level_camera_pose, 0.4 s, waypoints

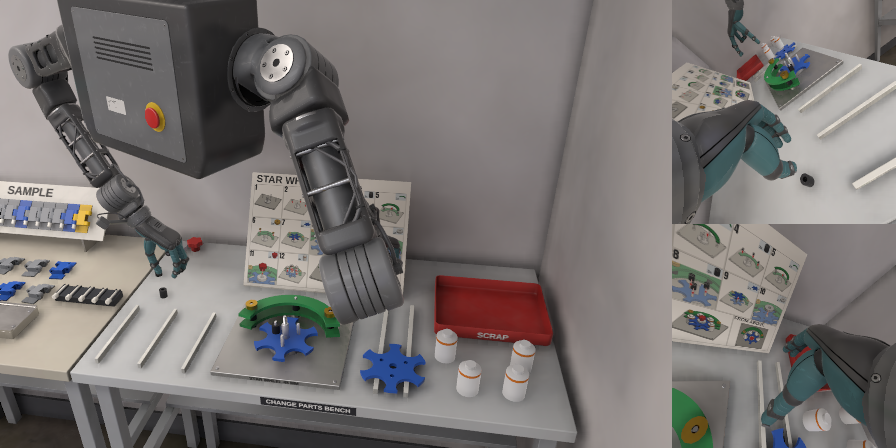R 89 718 1087, 1 100 1, 63 -1 78, 96, tips 15 -9 124, 23 103 125, 6 104 125, -10 40 66. L -423 783 1209, 1 100 0, -98 0 21, 31, tips 15 -24 125, 24 -70 126, 6 -70 126, -10 -40 66. Base. Camera 860, 0 48 88, 100 0 0
R522679522501600501563499578096t500500500i500500500m500500500r500500500 L394696552501600500402500521031t500500500i500500500m500500500r500500500 B500500500

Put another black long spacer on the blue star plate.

Rm500501500r500500499 L388706556500600500405500532031
